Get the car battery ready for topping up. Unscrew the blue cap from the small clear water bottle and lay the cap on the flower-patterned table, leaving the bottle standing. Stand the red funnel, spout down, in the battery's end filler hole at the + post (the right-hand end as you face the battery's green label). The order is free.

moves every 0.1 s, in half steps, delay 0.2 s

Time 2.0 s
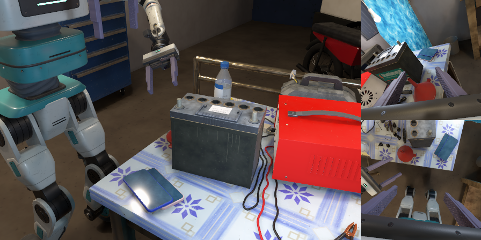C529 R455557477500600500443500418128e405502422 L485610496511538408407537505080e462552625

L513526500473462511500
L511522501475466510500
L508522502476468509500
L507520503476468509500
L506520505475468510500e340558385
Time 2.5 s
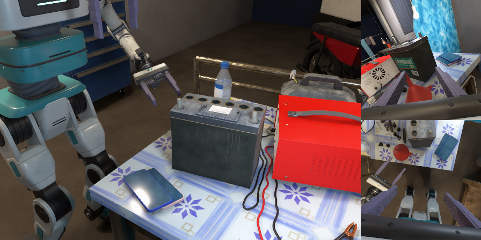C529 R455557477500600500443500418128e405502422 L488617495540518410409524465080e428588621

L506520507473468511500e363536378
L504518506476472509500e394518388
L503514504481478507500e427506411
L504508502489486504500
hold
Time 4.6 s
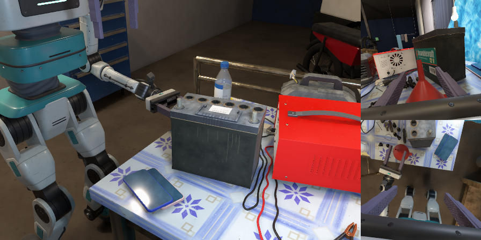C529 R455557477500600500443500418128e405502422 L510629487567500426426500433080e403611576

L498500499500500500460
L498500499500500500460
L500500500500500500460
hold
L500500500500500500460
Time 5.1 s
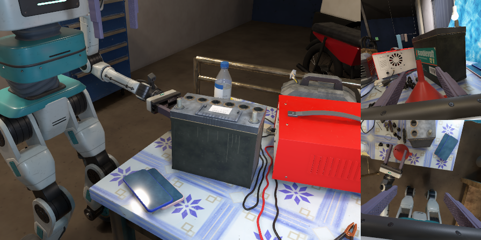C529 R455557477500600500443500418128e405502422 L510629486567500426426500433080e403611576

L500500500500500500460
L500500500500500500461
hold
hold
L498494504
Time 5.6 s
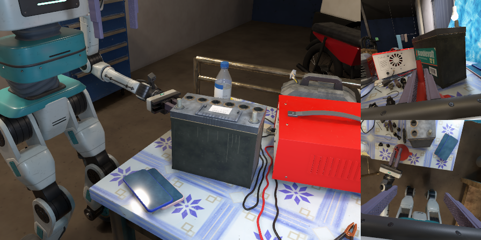C529 R455557477500600500443500418128e405502422 L510629486567500426426500433018e403611576

L497484507
L492462512496500503500
L489438519491500509500
L489428515480502524500
L489434504465504541500
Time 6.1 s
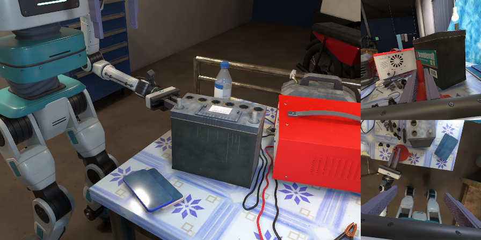C529 R455557477500600500443500418128e405502422 L509625488568500426426499432017e404610581

L493446497456506552500
L495454491452506555500
L496456489451506557500
L495458491454506556500
L496458489454506556500
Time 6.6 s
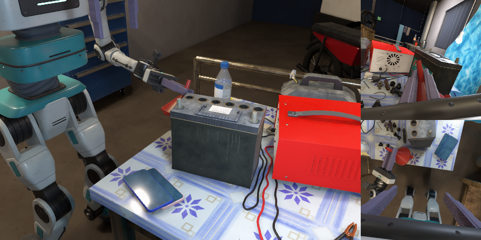C529 R455557477500600500443500418128e405502422 L507609489564502423434451443017e417604600

L498460486453504557500
L498464481455504558500
L498466477458504557500
L499470473458504557500e517508482
L499474469459504560500e513514473
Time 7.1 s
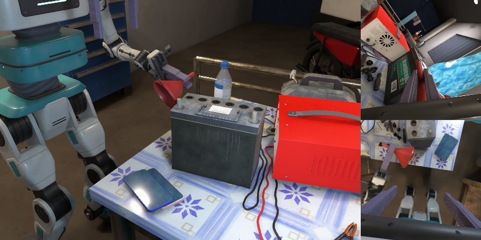C529 R455557477500600500443500418128e405502422 L506598485560501420473406478017e426602603

L499476464458504562500
L498478462460504561500
L499480460460504561500
L499482460460506561500
L499480460460506561500
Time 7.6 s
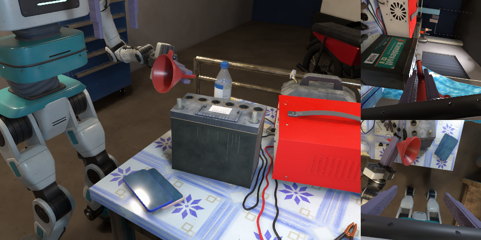C529 R455557477500600500443500418128e405502422 L506591477556502417529406517017e430606595

L501480461460504561500
L502480459460504561500
L502484459462504562500e481518427
L506494459464502558500e478516425
L513506458469500552500e485510433
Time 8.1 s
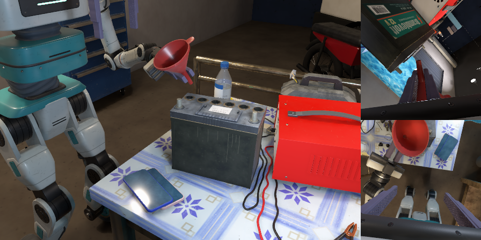C529 R455557477500600500443500418128e405502422 L506586465551501414575450543017e430611581

L516512466477500540500e493504450
L513510477485500526500e496502467
L507508490491500514500e497500483
hold
hold
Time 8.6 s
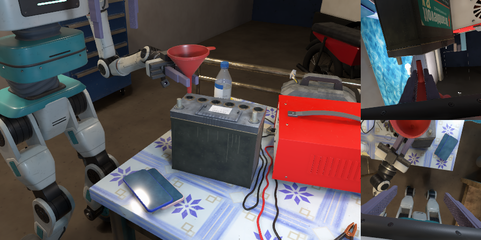C529 R455557477500600500443500418128e405502422 L508587456549500413587497549017e427613565

L500502500
L500510500
L500520500
L500530500
L500536500
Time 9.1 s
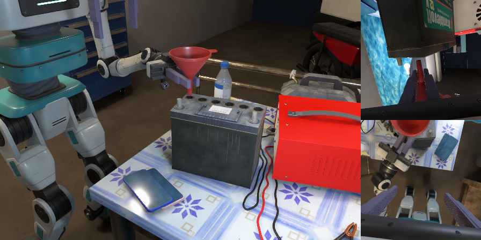C529 R455557477500600500443500418128e405502422 L509587455549500413587500549017e426613565

L500534500
L500526500
L500516500
hold
hold
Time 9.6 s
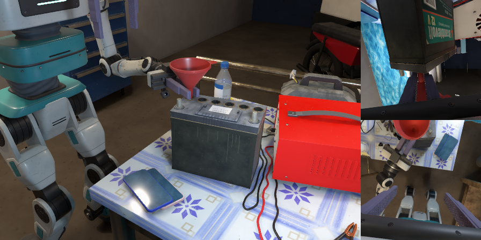C529 R455557477500600500443500418128e405502422 L509596455550500413587500550017e428612570

hold
L500498500500500500540
L500500500500500500540
L500500500500500500540
L500500500500500500540
L500500500500500500527
L500500500
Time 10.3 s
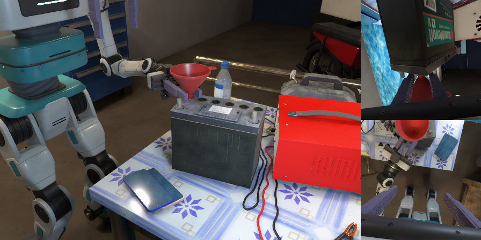C529 R455557477500600500443500418128e405502422 L509597455549500413587500549047e428612570

hold
hold
hold
hold
L495500506
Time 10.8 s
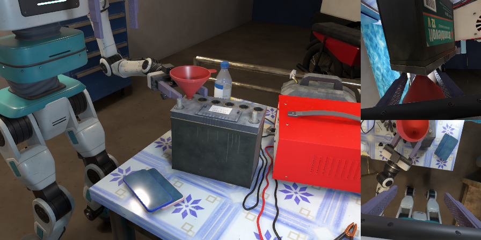C529 R455557477500600500443500418128e405502422 L509597455549500413587500549074e428612570

L490498517
L479498539
L464498563
L455496576
L454494580
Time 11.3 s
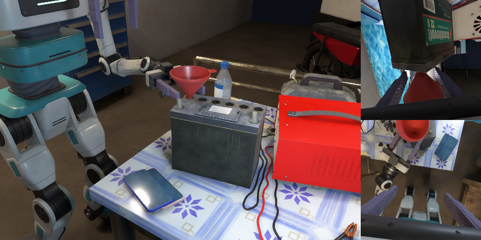C529 R455557477500600500443500418128e405502422 L507596458549500413587500549074e426612574

L460494567
L473496547
L486498524
L494500508
L499500502
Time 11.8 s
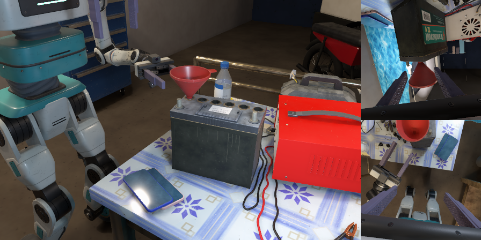C529 R455557477500600500443500418128e405502422 L496595477550500413587500550074e417607595

hold
hold
R501502498500508500460 L501502507505500494540
R504506497500520500460 L504504515511498485540
R505510494500538500460 L508506530521494474540
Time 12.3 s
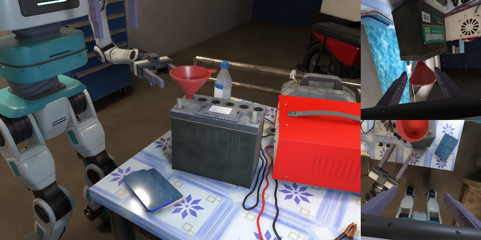C529 R455557477500600500443500418128e405502422 L495595479549500413587500549074e417606597

R509514491500558500500 L511506543531492462540
R510518489500576500460 L515508553541490451527e478484527
R512524488500590500464 L518508559543490445500e474482527
R514524484500598500500 L518510561546490444500e474478532
R514524484500600500500 L517510563549488443500e474476532
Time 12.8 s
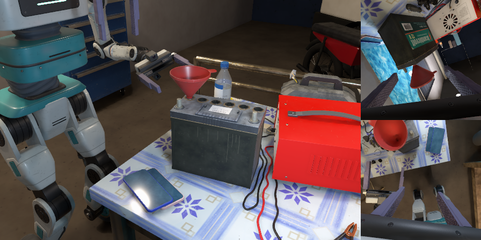C529 R457560475500600500414500449088e405501422 L498597488555505417579463550128e414603603

R514526484500600500500 L517514563549490443500e474478527
R514526484501600498500 L519516562550492446500e473478525
R514524484499600497500 L521518563552492450500e475478521
R513524486500600500500 L519518562552492450500e474478519
R513526486500600500500 L519524564554492450500e473482516
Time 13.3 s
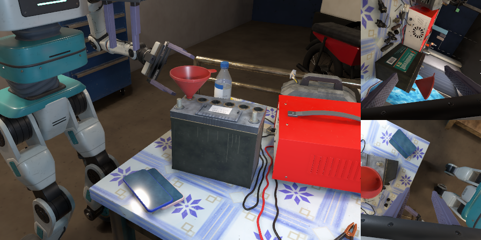C529 R461567471500600500408500540060e403499422 L503600505566509425541412525128e408596612

R514526484500600500500 L519526562556492451500
R514524484500600500500e499488511 L521528563559492455500
R514524484500600500500e500484513 L524528562558492457500
R514526484498600499500 L527532561560494457500
R514526484498600499500 L529534560562496458500
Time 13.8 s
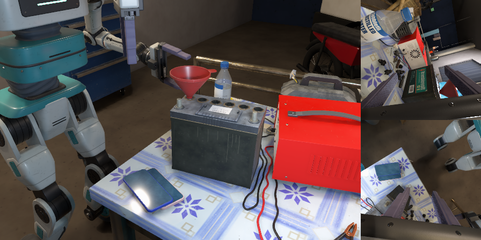C529 R464574467500600500478500598060e403497424 L508607523576513436495403474128e401591616

R514526484500600500500 L535536558563496461500
R513524486501600498500 L538538555564496464500
R514524484498600499500 L541538554565496464500
R514524484500600500500e505490522 L541540554564496466500
R513526486500600500500 L539538549558496470500
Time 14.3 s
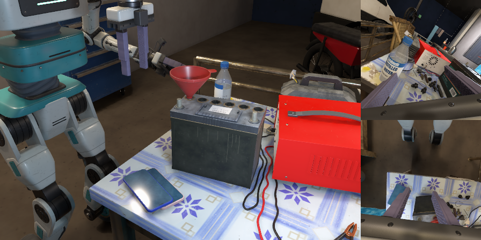C529 R468581463500600500567500575060e404494428 L517616539584516448465442426128e398591614

R514526484500598500500 L534532540551496475500
R512524484500598500500 L526522530536496484500
R513522486500596500500e510508507 L516514518522498491500
R512520488498582499500e509510504 L506506507
R510518489498566499500 L501504503
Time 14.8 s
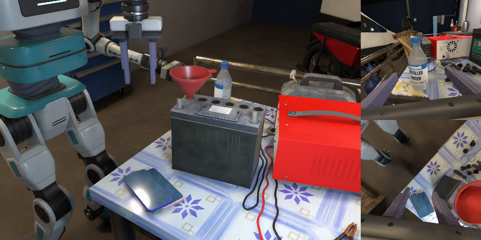C529 R472588458500600500600500490060e406493433 L526625551590518459459495409128e399596609

R506512492500546500500 L500500500500500500500
R502506496500528500500
R501504498500514500500
hold
hold
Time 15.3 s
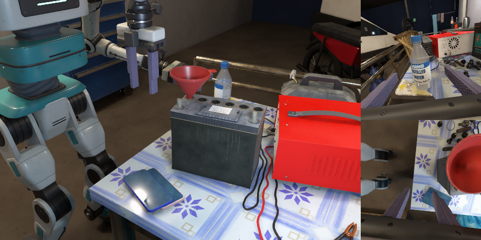C529 R474592456500600500579500439060e408494435 L527626552590517460459500409128e399597608

hold
L508504497
L519506493
L536512484
L550518477
L560518475
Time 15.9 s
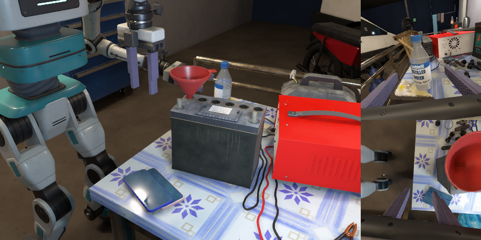C529 R474592456500600500578500438060e408494435 L529627551590517460459500409128e401598607

L560520475
L558516476
L551514475
L539510483
L525506490
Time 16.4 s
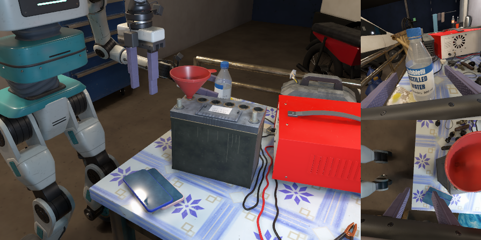C529 R474592456500600500578500438060e408494435 L544631544590517460459500409128e417604602

L511502496
hold
hold
L500500500500500500460
L500500500500500500460
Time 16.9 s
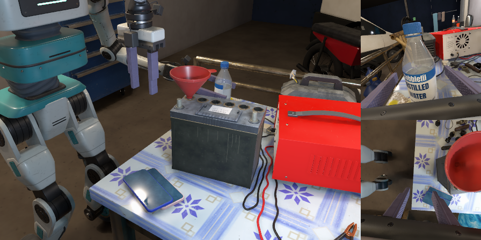C529 R474592456500600500578500438060e408494435 L550633541590517460459500409128e423605599

L500500500500500500460
L500500500500500500460
L500500500500500500460
L500500500500500500460
L500500500500500500460
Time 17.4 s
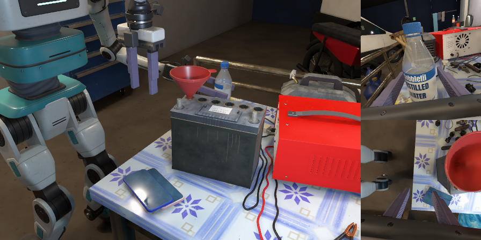C529 R474592456500600500578500438060e408494435 L550633541590517460459500409088e423605599

L500500500500500500460
L500500500500500500490
L500500500500500500490
L500496500500500500490
L500488500
L490482502500504500500
L475482506500514500500
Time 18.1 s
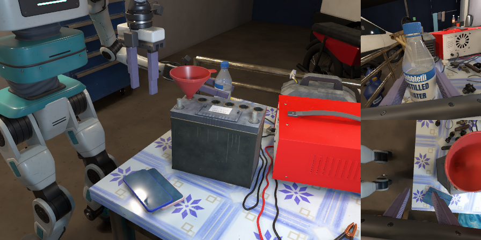C529 R474592456500600500578500438060e408494435 L550633542590518460459500409066e423605600

L468486507500518500500
L475492506498516499500
L484496501498510499500
hold
hold
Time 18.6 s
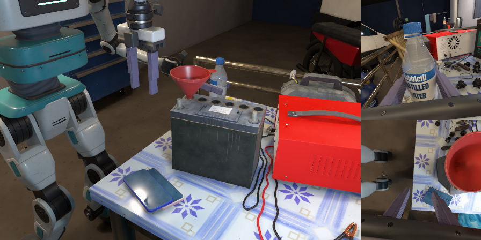C529 R474592456500600500578500438060e408494435 L545630543585518450449500414066e422599608

L500498500
hold
L495500496500502500500
L488500483500504500500
L474498461501508498500
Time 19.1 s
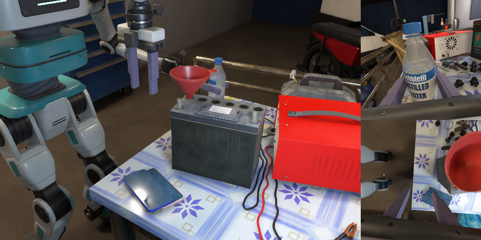C529 R474592456500600500578500438060e408494435 L544630543584517449448500414066e421599609

L458498438501512498500
L444498421500516500500
L438498411500518500500
L436500406500520500500
L434500405500520500500
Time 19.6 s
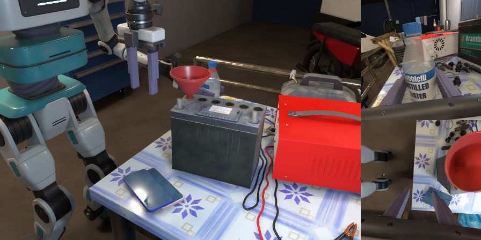C529 R474592456500600500578500438060e408494435 L537630533580517443442500418066e419600608

L434498405500520500500
L433496407500520500500
L433498407499520502500
L433500407500520500500
L433500407500520500500
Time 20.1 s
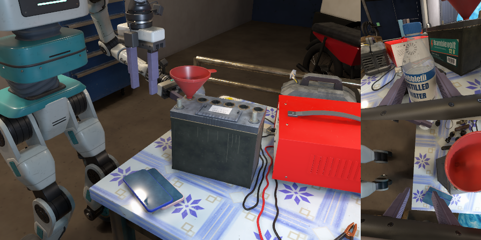C529 R474592456500600500578500438060e408494435 L517630505568517429428500431066e421601606

L433498407500520500500e527510475
L435498408500520500500
L433500407500520500500
L432500409500520500500
L432498409499520502500
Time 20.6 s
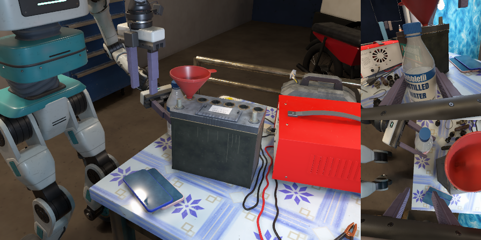C529 R474592456500600500578500438060e408494435 L499630479554517418416500445066e427604599

L435498412501520503500
L440500416502518501500
L452500433500514500500
L466498455500510500500
L482498476500506500500
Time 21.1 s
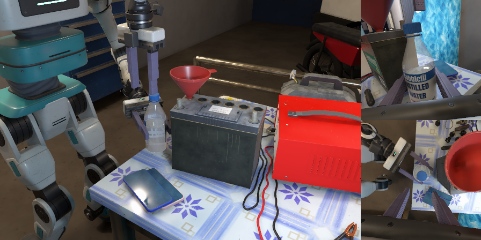C529 R474592456500600500578500438060e408494435 L482630455539517410408500460066e437607588

L493500492
hold
hold
hold
R499510502
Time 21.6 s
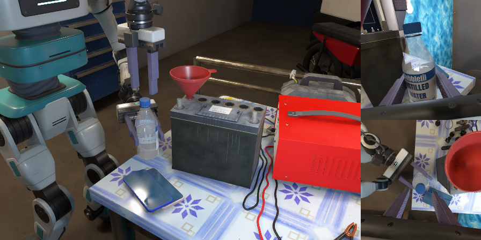C529 R474592456500600500578500438060e408494435 L477630448535517408406500465066e439608583

R499520502
R499534502 L500498500
R500544500
R500538500
R500526500
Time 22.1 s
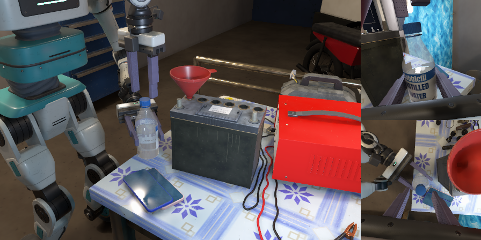C529 R474597456500600500578500438060e410496435 L477630448535517408406500465066e439608584

R500512500
hold
hold
R500500500500500500460
R500500500500500500460
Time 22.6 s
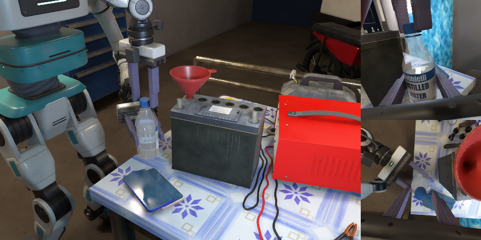C529 R474603456500600500578500438060e411499435 L477630448535517408406500465066e439608584

R499500502500500500460
R499498502500500500460
R500498500500500500469
hold
R500500500500496500500
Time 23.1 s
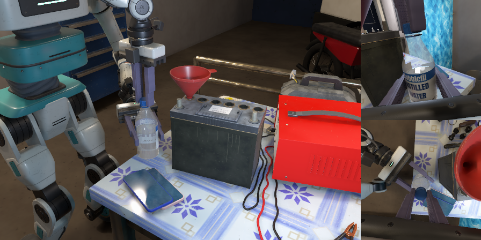C529 R474603456500600500578500438030e411499435 L477630448535517408406500465066e439608584

R500500500500478500500
R500500500500454500500
R500498500500426500500e497526468
R500498500500404500500 L500498500500504500500
R500500500500396500500 L500500500
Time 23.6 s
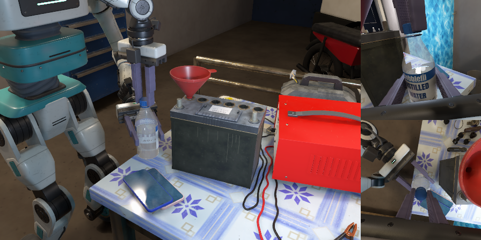C529 R474603456500600500585500447030e411500434 L477630448535517408407500464066e438608583

R500500500500396500500
R500500500500396500500
R498498499500396500500
R500498500500396500500
R500500500500396500500
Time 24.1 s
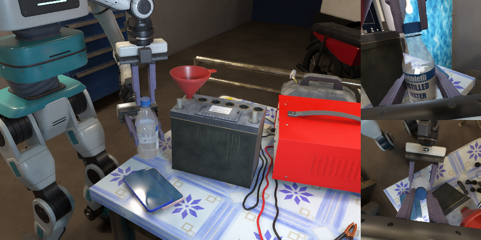C529 R474603456500600500591500542030e411507426 L477630448534517407406500465066e439608584

R500500500500396500500 L500500500502500501500
R498498499500396500500
R498500499500396500500
R500500500500396500500e499512493
R500500500500396500500
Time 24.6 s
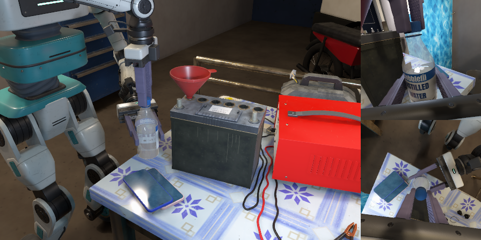C529 R474602456500600500525500597030e410513422 L477630448534517408406500465066e440608584

R500498500498396499500
R500500500500394500500
R500500500500394500500
R500500500500396500500
R500498500498396499500
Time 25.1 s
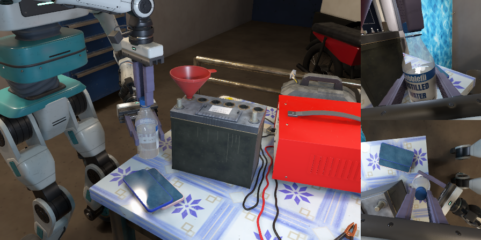C529 R474602456500600500426500568030e410517420 L477630448534517408406500465066e440608584

R498498499500396500500e499504497
R500500500500396500500
R500500500500396500500
R500498500500396500500
R500498500500396500500
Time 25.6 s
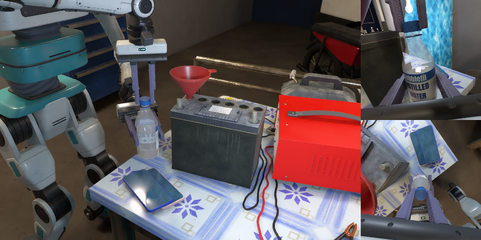C529 R474602456500600500403500477030e410520419 L477630448534518408406500465066e440607584

R500496500500396500500
R500496500500396500500
R500496500500398500500
R499496502500416500500e498498499
R499498502500440500500
